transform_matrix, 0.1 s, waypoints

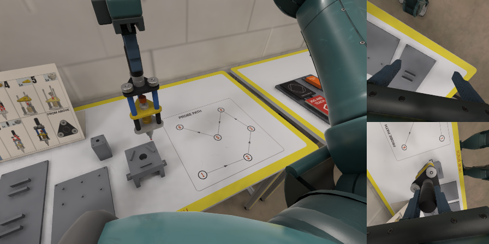R 456 -91 1187, 0 0 -100, -100 7 0, 28. L 278 360 967, 0 -1 -100, -29 96 0, 110. Base. Head -26 46. Camera 103 -35 1354, 63 -30 -72, -43 -90 0
right matrix: -0.073 -0.997 0.002 0.456 -0.997 0.073 0.000 -0.091 0.000 -0.002 -1.000 1.187; gripper: 0.028
left matrix: -0.957 -0.290 0.000 0.278 -0.290 0.957 -0.005 0.360 0.002 -0.005 -1.000 0.967; gripper: 0.110
base: 0.000 0.000 0.000
head: -0.450 0.798

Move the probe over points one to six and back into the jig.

right matrix: -0.081 -0.997 0.002 0.436 -0.997 0.081 0.001 -0.064 -0.001 -0.002 -1.000 1.187; gripper: 0.000
left matrix: -0.960 -0.281 0.000 0.278 -0.281 0.960 -0.003 0.361 0.001 -0.003 -1.000 0.968
base: 0.000 0.001 0.000
head: -0.453 0.798
